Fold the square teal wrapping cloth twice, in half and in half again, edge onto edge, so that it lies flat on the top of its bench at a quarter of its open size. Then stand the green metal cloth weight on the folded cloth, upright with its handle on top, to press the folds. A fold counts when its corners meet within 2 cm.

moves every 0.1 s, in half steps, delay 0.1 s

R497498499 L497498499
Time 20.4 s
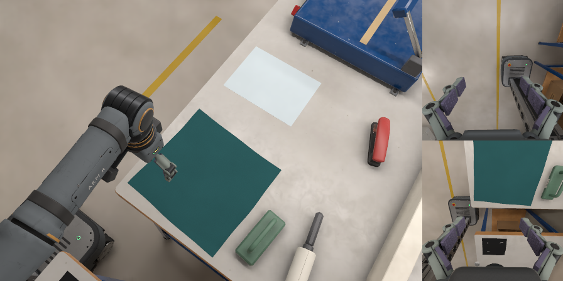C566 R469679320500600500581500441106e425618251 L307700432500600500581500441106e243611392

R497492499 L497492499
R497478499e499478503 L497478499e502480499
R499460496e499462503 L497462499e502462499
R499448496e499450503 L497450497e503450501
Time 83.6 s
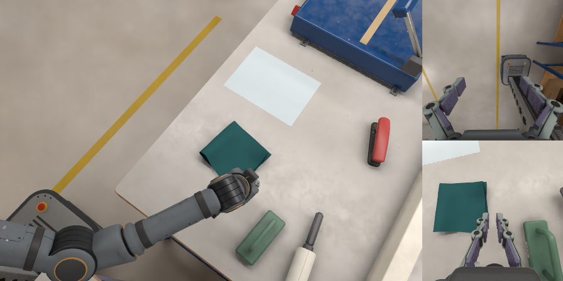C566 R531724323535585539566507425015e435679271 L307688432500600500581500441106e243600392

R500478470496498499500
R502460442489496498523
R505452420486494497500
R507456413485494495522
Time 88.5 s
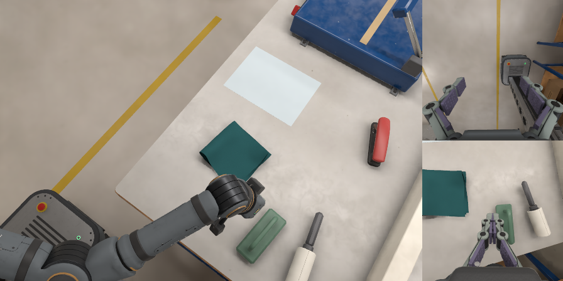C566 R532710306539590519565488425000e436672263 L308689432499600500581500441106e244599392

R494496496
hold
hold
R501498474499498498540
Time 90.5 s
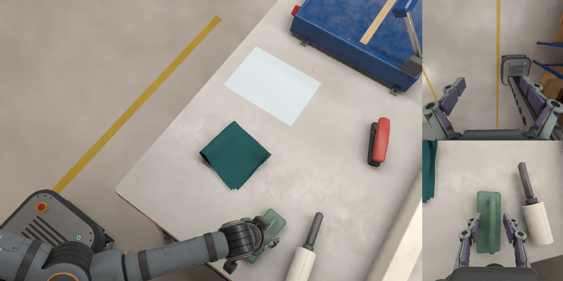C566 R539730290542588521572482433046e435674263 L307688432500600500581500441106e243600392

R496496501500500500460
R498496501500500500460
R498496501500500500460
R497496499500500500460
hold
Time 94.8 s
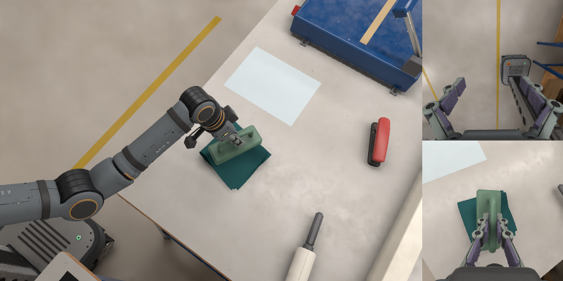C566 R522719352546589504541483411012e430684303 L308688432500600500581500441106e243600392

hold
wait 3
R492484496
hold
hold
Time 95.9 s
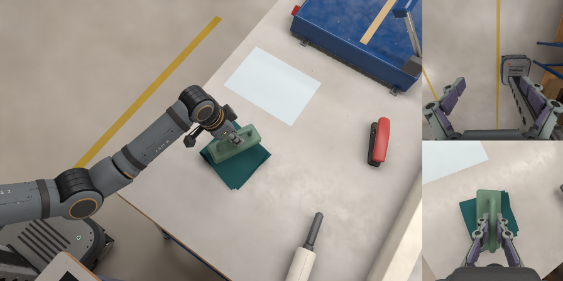C566 R521720352546589504542483411012e430684303 L308688432500600500581500441106e243600392

R493512498
R491508499
R493506498
hold
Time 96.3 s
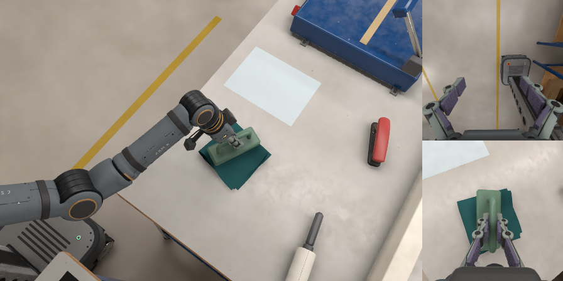C566 R521725352546589504542483411012e429686303 L308688432500600500581500441106e243600392

R493492498
hold
hold
R495472498
R498458494501496497500
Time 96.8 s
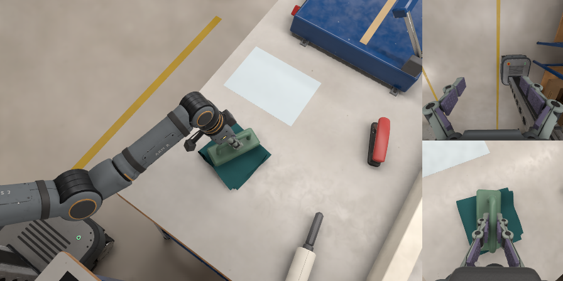C566 R521726352546589504542483411012e429686303 L308688432500600500581500441106e243600392

R509448484501488497500
R520452472499482498500
R534462458499478498500
R539472454500478500500
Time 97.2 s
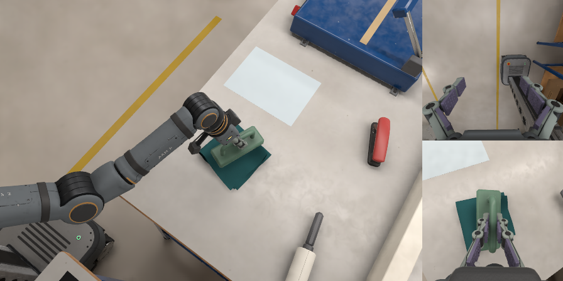C566 R525720349546589508549483414012e431684301 L308688432500600500581500441106e243600392

R536484459500480500500
R525492470499486498500
R515496482
R506498492
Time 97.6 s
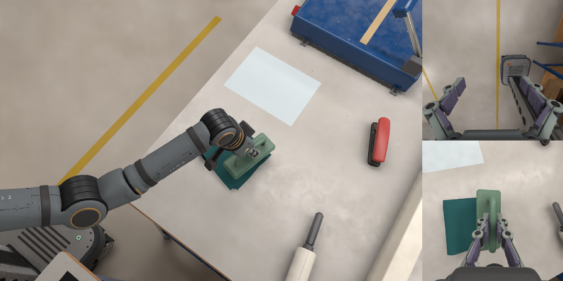C566 R532719343544589513559483421012e435679297 L308688432500600500581500441106e243600392

R503498501
R505498507
R505500509
R504500511
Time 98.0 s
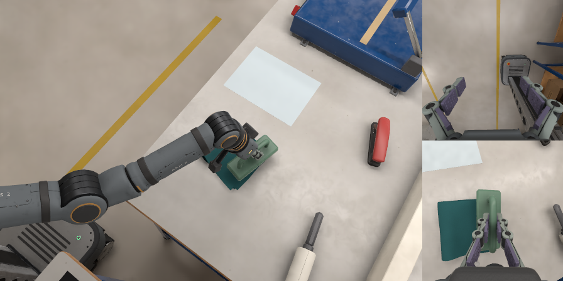C566 R535722343544589513559482421012e435676299 L308688432500600500581500441106e242600392

R501500508
R498498507
R495494504
hold
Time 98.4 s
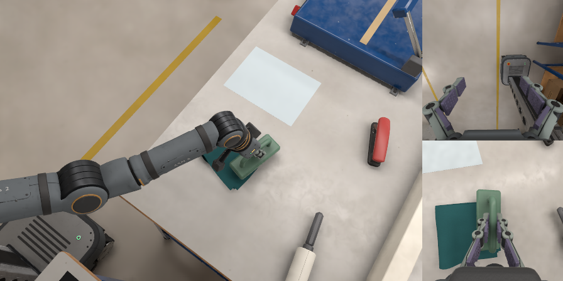C566 R537725345544589513559482421012e436673303 L308688432500600500581500441106e242600392

hold
R493484498
hold
hold
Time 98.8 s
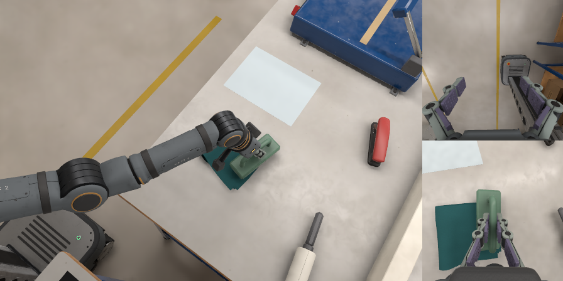C566 R537725345544589513559482421012e436672304 L308688432500600500581500441106e242600392

hold
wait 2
R490484497
R489484498
hold
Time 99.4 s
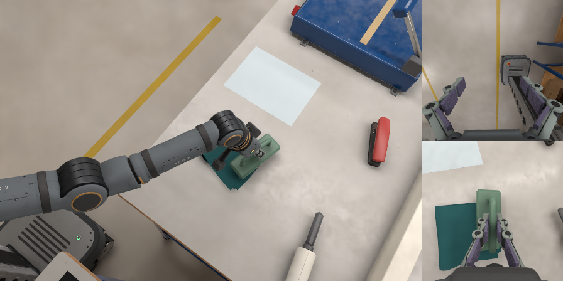C566 R537725345544589513559482421012e436671304 L308688432500600500581500441106e242600392

hold
R493484498
hold
hold
R496486499502496499500
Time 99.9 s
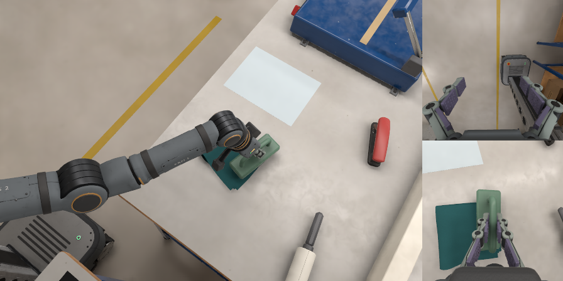C566 R537725345544589513559482421012e436672304 L308688432500600500581500441106e243600392

R499490503502494499500
R501492502502494499500
R499492503499494498500
R496490501499494498500
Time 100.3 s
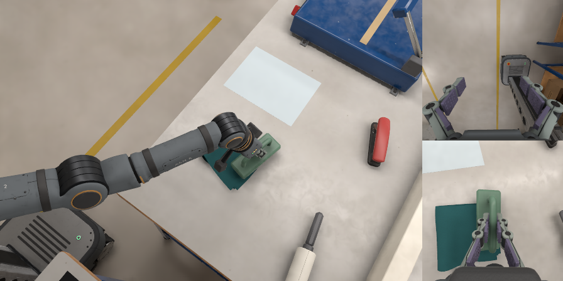C566 R538726345544589515561483423012e437669305 L308688432500600500581500441106e242600392

R494490500e509432524 Le507492502
R491488499500496500500e507448519 Le507494502
R489490498e502490506
Re503484508
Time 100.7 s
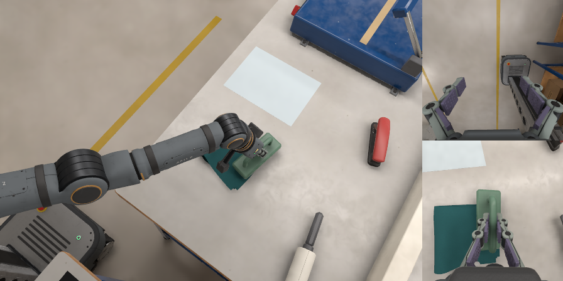C566 R539727346544589516563483425012e437664307 L308688432500600500581500441106e242600392

R487490498e501476510 Le509492501
Re505462513 Le509494501
Re503484508
hold
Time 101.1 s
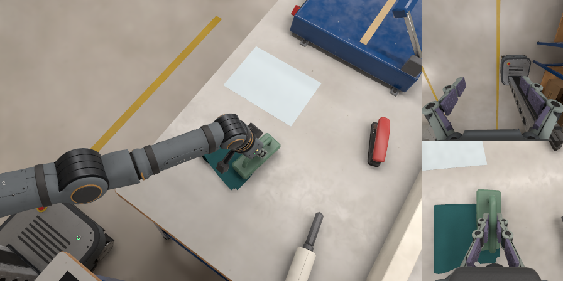C566 R538727346543589516564483425012e437665307 L308688432500600500581500441106e242600392

R489488500
hold
hold
hold
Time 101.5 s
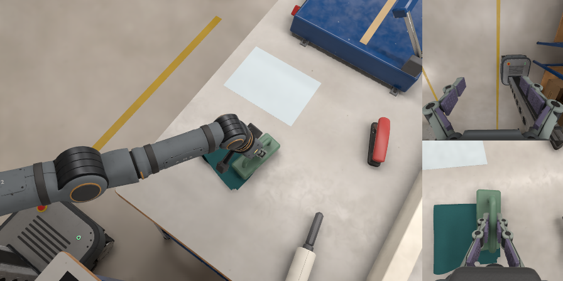C566 R538728346543589516564483425012e437664307 L308688432500600500581500441106e242600392

hold
hold
R492476496501502497500
R490466495501504497500
R482458498501504497500
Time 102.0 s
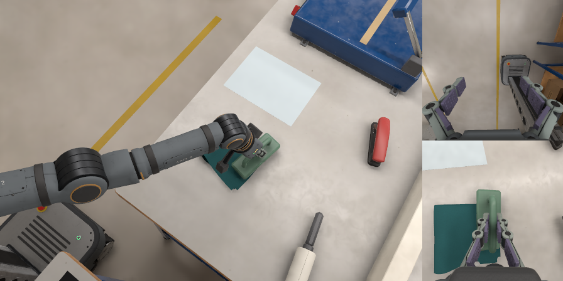C566 R538727346543589516563483425012e437665307 L308688432500600500581500441106e242600392

R467456503502504499500
R448456514502506499500
R428460526502510499500
R417468534500510500500
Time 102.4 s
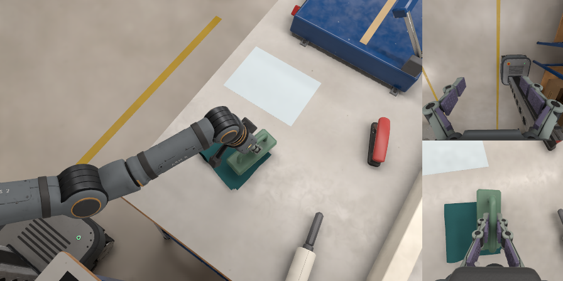C566 R532721348544589515560483422012e435675302 L308688432500600500581500441106e242600392

R414478537500510500500
R426484535500508500500
R439488530502506499500
R458490519502506499500
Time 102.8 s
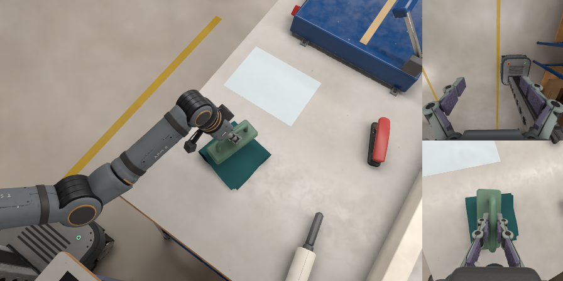C566 R518719355545589512555482419012e430686300 L308688432500600500581500441106e243600392

R471490513
R482490504500504500500 L492498496
hold
hold
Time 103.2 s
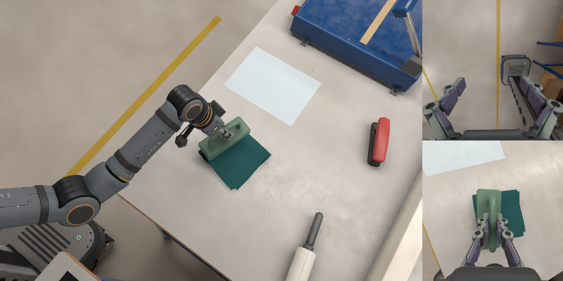C566 R514720357545589511553483417012e427689300 L308688432500600500581500441106e243600392

hold
hold
R495486498
hold
R496486499
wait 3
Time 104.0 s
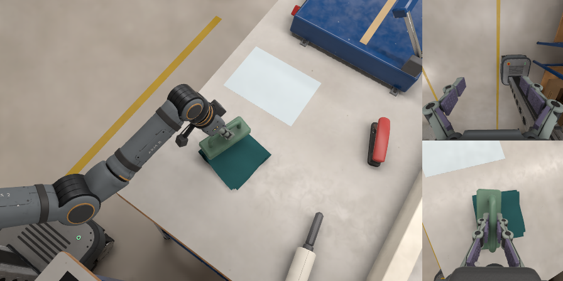C566 R515720357545589511553483417012e427688301 L308688432500600500581500441106e242600392

R499488490499512498500
R504490482499526498500
R511494477499536498500
R512494479501538497500
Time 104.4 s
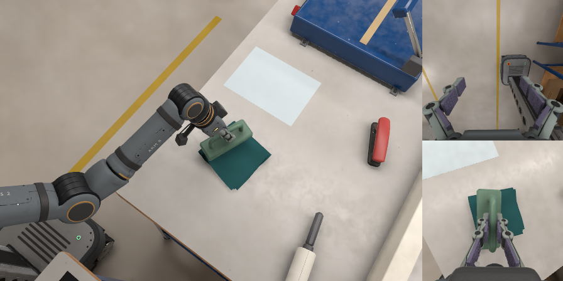C566 R516720355546589505544482412012e427688302 L308688432500600500581500441106e242600392

R510498481502534499500
R503500486502530499500
R499504492500518500500
R494504496499508498500
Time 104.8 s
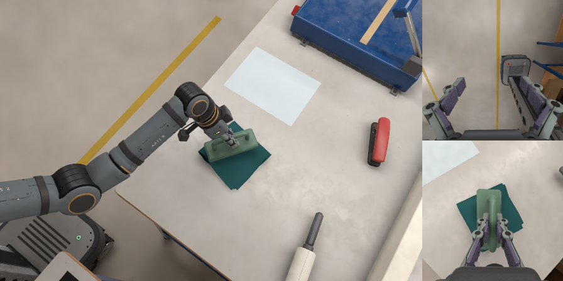C566 R519723352546589495524483404012e428685306 L308688432500600500581500441106e242600392

R495502498
R494502496
R494498496
R494496496
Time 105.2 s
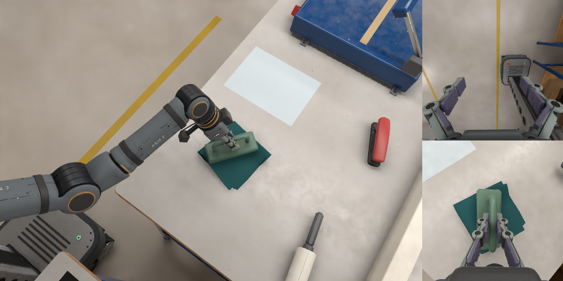C566 R519726352546588494522482404012e427686307 L308688432500600500581500441106e242600392

R496494495
R496492495
hold
R495488498
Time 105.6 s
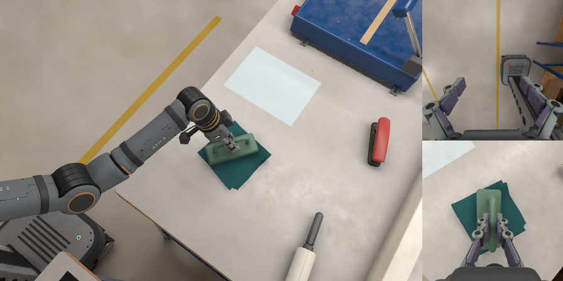C566 R519727351546589495522482404012e427686306 L308688432500600500581500441106e242600392

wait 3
R497484497
R498478494
R503472490501498497500
R505466490501492497500
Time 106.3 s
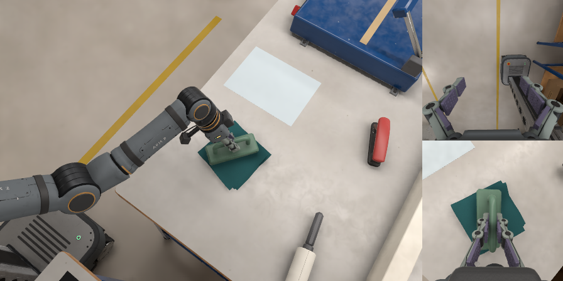C566 R520727351546589494522482404012e428685306 L308688432500600500581500441106e242600392

R507464489500482500500
R509462488500474500500
R512464487499470498500
R512468487501472497500
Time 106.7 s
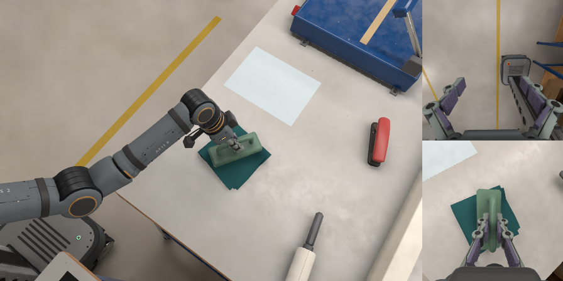C566 R522723349546589499532483407012e429684303 L308688432500600500581500441106e242600392

R507476491499480498500
hold
hold
hold
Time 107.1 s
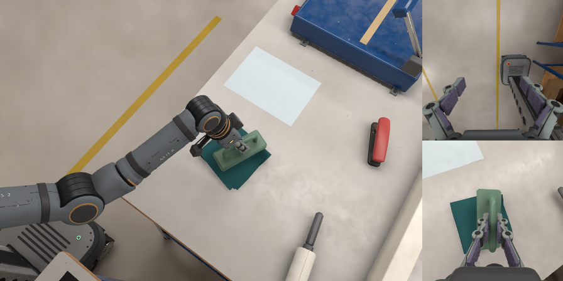C566 R525721348546589506545482412012e431683300 L308688432500600500581500441106e242600392

hold
R505484483502490499500
R519486470502478499500
R528490460502474499500
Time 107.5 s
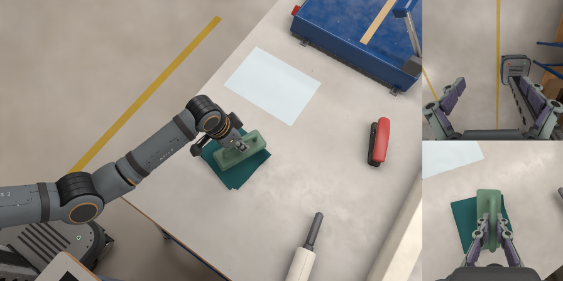C566 R525721348546589506546483413012e431683300 L308688432500600500581500441106e242600392

R526496465499476498500
R517496477499484498500
R509496490499490498500
R506494500
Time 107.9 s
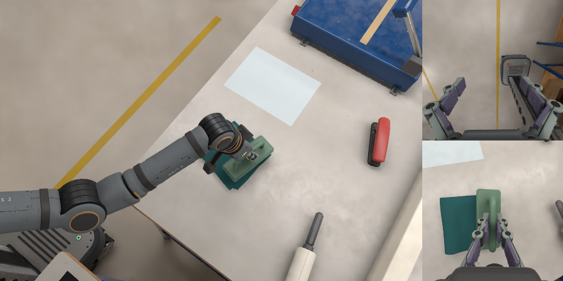C566 R532722342544589514559483421012e434680296 L308688432500600500581500441106e242600392

R508494506
R508494510501498497500
R508496512
R508496512
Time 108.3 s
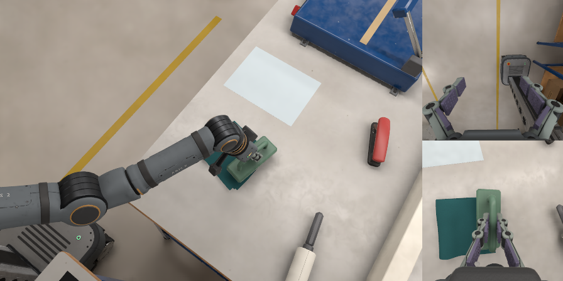C566 R534724342544589515561483422012e435677299 L308688432500600500581500441106e242600392

R508494512500498500500
R506494511
R501494508500496500500
R494492506
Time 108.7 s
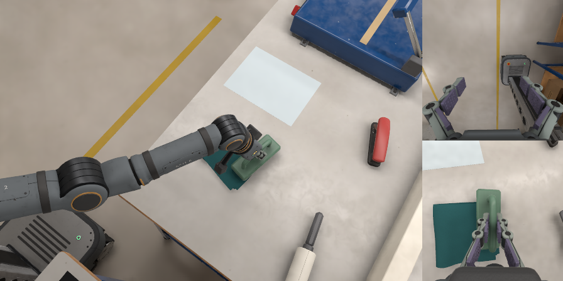C566 R538727345544589515562483423012e437669305 L308688432500600500581500441106e242600392

R491488503
R490488501
R491490499501500497500e505458515 Le511494500
Re505458515 Le508492504
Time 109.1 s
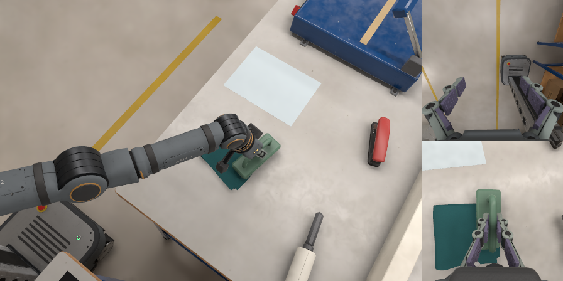C566 R538728346543589516563483424012e437664307 L308688432500600500581500441106e242600392

hold
Le510494499
hold
hold
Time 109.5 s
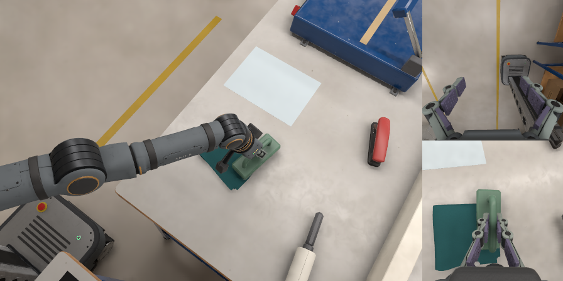C566 R538728346544589516563482424012e438656309 L308688432500600500581500441106e243599393

hold
hold
hold
R493486498
R493482498e495538493 L491494499
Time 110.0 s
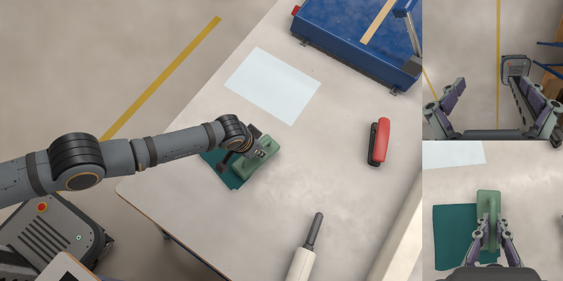C566 R538728346543589516563483424012e439653310 L308688432500600500581500441106e242600392

R493468498 L491480499
R493452498e499492496 L492464496
R492440496e501458504 L492456496
R489442498 L490458497
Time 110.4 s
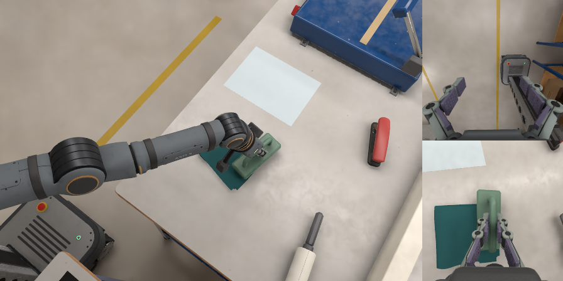C566 R538725346544589516563483424012e438656309 L308685432500600500581500441106e242596393

R489454498e505440509 L489472498e509474495
Re501488504 L490488497e509492495
Le509500495
hold
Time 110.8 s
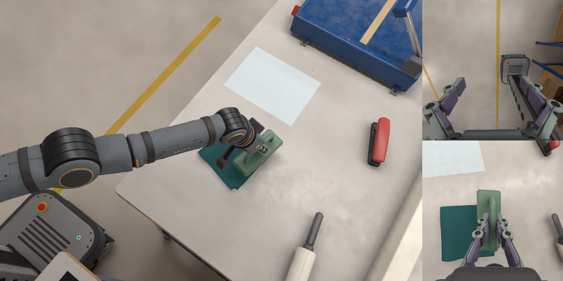C566 R538720346543589516563483424012e439646310 L308680432500600500581500441106e242592392

hold
hold
Re496536495
Re495544493
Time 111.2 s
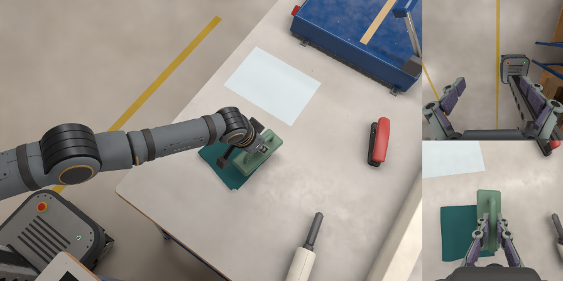C566 R538720346544589516563483424012e439644310 L308680432500600500581500441106e242592392

R489484500500504500500e493562492 Le509492501
R486484503500508500500e488600483
R480486505500516500500e485578495
R473486508501520497500e485554501
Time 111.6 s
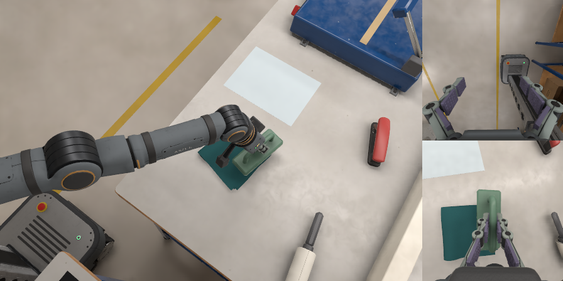C566 R538719346543589514561483423012e438653308 L308680432500600500581500441106e242592392

R463486509500526500500e484550502
R454484508500526500500
R451484507501526497500
R453484504501524497500
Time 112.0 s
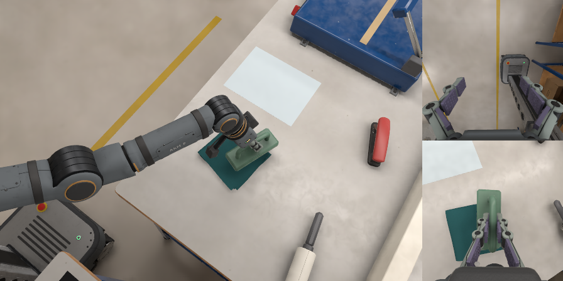C566 R533719348544589507548483414012e434665307 L308680432500600500581500441106e242592392

R460486502501518497500
R472486499502510499500
hold
R493486498499502498500
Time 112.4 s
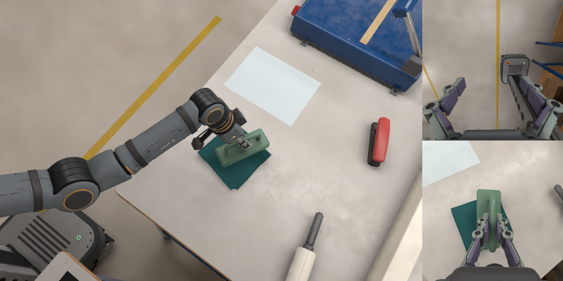C566 R527719349546589502538483409012e431673305 L308680432500600500581500441106e243591392

hold
hold
hold
hold
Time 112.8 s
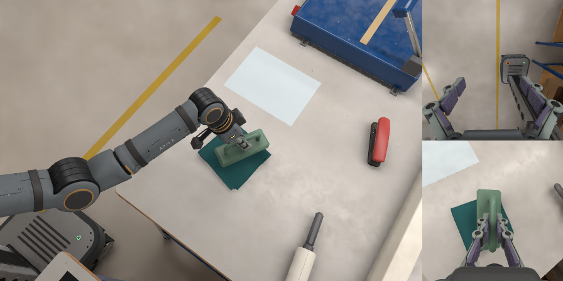C566 R527719349546589501537482409012e431673305 L308680432500600500581500441106e243591392

hold
R490484497
hold
hold
hold
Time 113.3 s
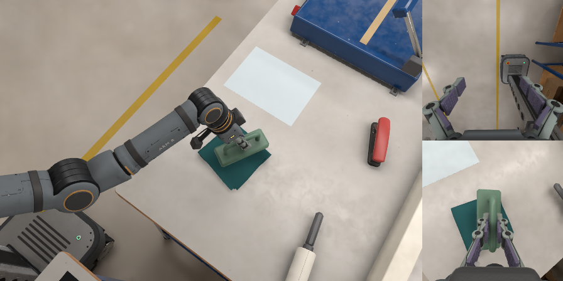C566 R526719349546589501537482409012e431673305 L308680432500600500581500441106e242591392

R492500496502500499500
R490514497
R490524495
R491520499
R494512500
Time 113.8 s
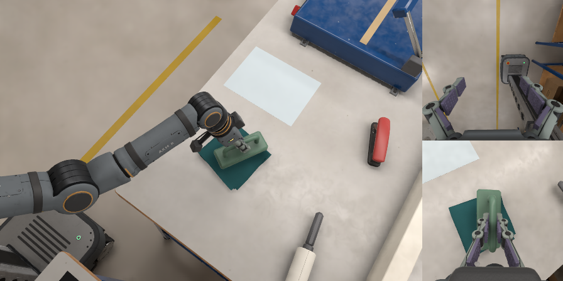C566 R526723349546589502537483409012e430675304 L308680432500600500581500441106e242591392

R494506500
R494498502
R494496502
hold
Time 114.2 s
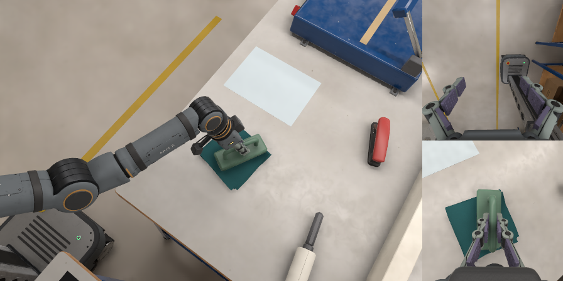C566 R526727349546589502537483409012e430674305 L308680432500600500581500441106e242591392

hold
hold
hold
hold
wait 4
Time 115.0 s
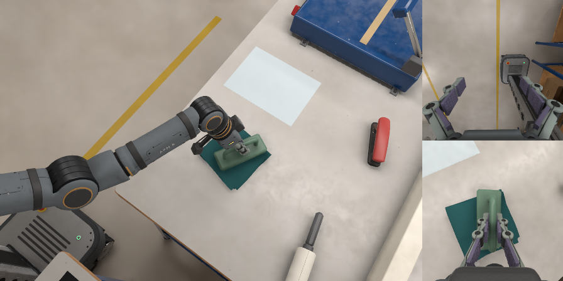C566 R526728349545589502537483409012e430673306 L308680432500600500581500441106e243591392

R496490499
R496492499
R494494500
hold
R493492498
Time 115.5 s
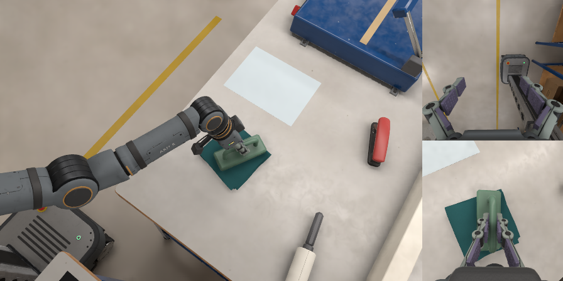C566 R526728349545589502537483409012e430673306 L308680432500600500581500441106e243591392

R495492498
R495494498
R495494498
R496494499
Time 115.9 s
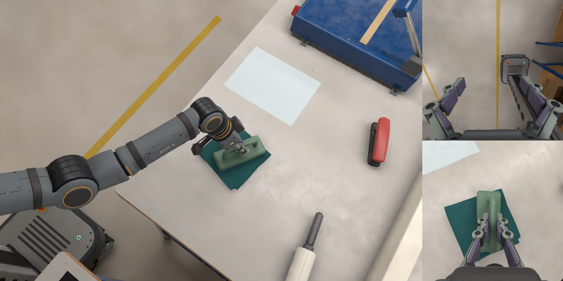C566 R526729349545589502537483409012e430673306 L308680432500600500581500441106e243591392

R496496499
hold
R493498498
hold
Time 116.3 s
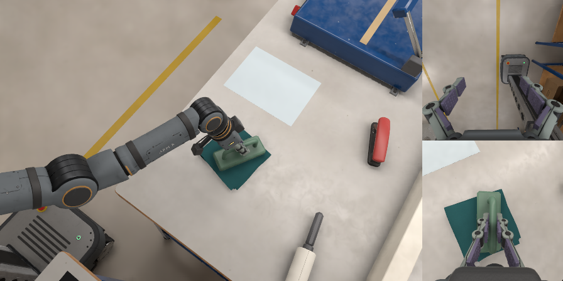C566 R526729349546589502537483409012e430673307 L307680432500600500581500441106e243591392

R493500498
R495488498
hold
hold
